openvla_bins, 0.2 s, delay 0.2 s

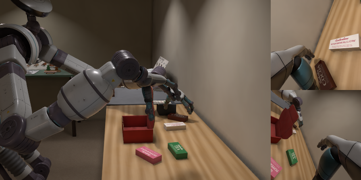R 111 67 1034, 39 90 21, 64 -43 64, 119, tips 21 -21 147, 30 138 149, 6 138 150. L 260 121 1634, 16 85 51, -86 -13 49, 119, tips 21 22 147, 30 -138 149, 6 -138 150. Base. Camera 566, 0 -97 -23

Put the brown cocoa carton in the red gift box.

126 136 139 120 101 121 255 128 128 128 128 128 128 128 128 128 128 138 131 129 128 128 255 128 128 128 128 128 128 128 128 128 128 128 128
